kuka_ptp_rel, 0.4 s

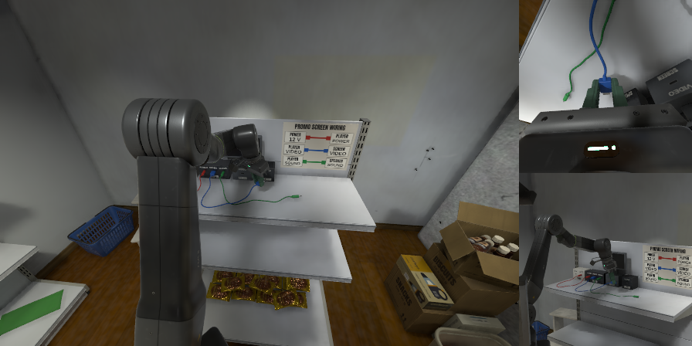R joints 47 35 70 -11 63 42, 390 -502 71, 1 -26 -97, 100 8 -1, 20. Torso joints 480. Base. Camera -102 -62 524, 63 -57 -53, -67 -74 0

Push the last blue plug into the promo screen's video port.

PTP_REL {A1 -2.49, A2 2.09, A3 -3.98, A4 3.72, A5 -0.14, A6 -15.40}
GRIP(0.0)
